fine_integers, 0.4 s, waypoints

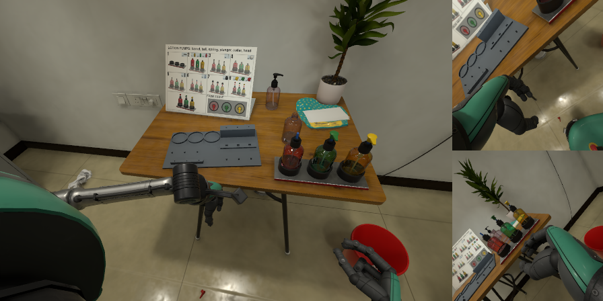R 376 -102 818, 53 84 -14, 84 -54 0, 15, tips 15 32 124, 24 62 125, 6 62 125, -10 40 66, -21 39 60. L 343 220 777, -24 -6 -97, -95 -21 25, 40, tips 15 -19 124, 24 -74 126, 7 -74 126, -10 -40 66, -21 -39 59. Base. Head 27 39. Camera 128 39 1303, 61 35 -71, 45 -89 -5
37583,-10246,81765,-17417,-9561,-15159,1515,1469,3156,12415,2350,6165,12519,617,6177,12503,-972,4026,6600,-2135,3897,5952,34267,21982,77733,22932,-18314,-2242,3985,1505,-1936,12417,2394,-7425,12556,672,-7418,12564,-986,-3997,6572,-2095,-3868,5932,0,0,0,4699,6791

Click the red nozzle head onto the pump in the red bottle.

37591,-10251,81760,-17419,-9559,-15161,1526,1453,3161,12417,2348,6154,12552,614,6147,12535,-973,4026,6611,-2074,3855,5956,29833,27634,65092,25860,-11721,-2093,3933,1513,-1944,12418,2384,-7385,12518,670,-7423,12561,-992,-3987,6573,-2057,-3875,5934,-12,15,-6,4690,6791
